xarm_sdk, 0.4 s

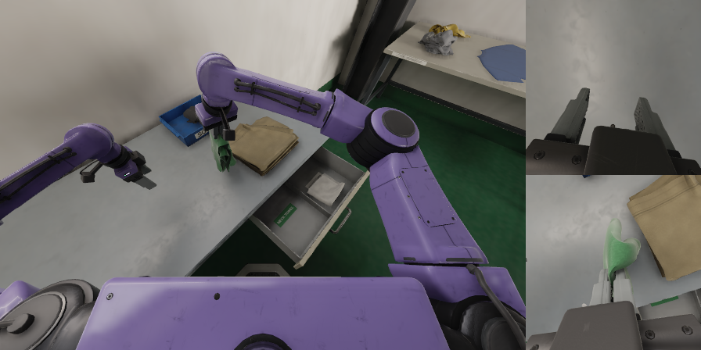R 521 143 1069, 24 25 -94, 58 -81 -7, 7. L 443 403 929, 10 -9 -99, -85 -53 -4, 60. Base. Head 0 57. Camera 120 0 1453, 54 0 -84, 0 -100 0
right.set_servo_cartesian([521.4, 142.7, 1068.7, -175.7, -20.0, 34.0])
right.set_gripper_position(66)
left.set_servo_cartesian([443.4, 403.2, 929.1, -177.7, -7.2, -58.0])
left.set_gripper_position(545)
base.move(0.0, 0.0, 0.0)
head.move(0.0, 57.3)

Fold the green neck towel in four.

right.set_servo_cartesian([526.2, 150.4, 1069.7, -184.5, -23.4, 55.8])
right.set_gripper_position(38)
left.set_servo_cartesian([436.8, 409.7, 931.3, -178.4, -6.8, -55.5])
